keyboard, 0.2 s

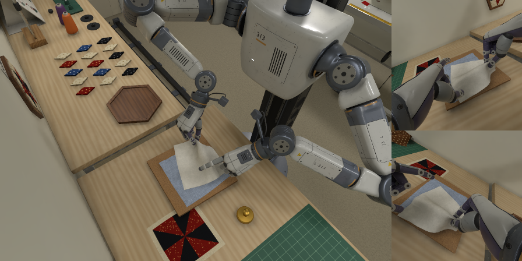R -3 793 525, 17 97 -20, -77 0 -64, 0, tips 15 37 125, 16 53 126, 6 45 63, -10 43 56, -22 42 51. L 101 789 436, -25 92 30, 87 8 49, 44, tips 18 -35 125, 27 -143 97, 6 -44 74, -10 -40 66, -21 -39 60. Base. Camera 859, 0 81 58, 100 0 0

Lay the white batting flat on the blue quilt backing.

R> r5 s2 L> x1
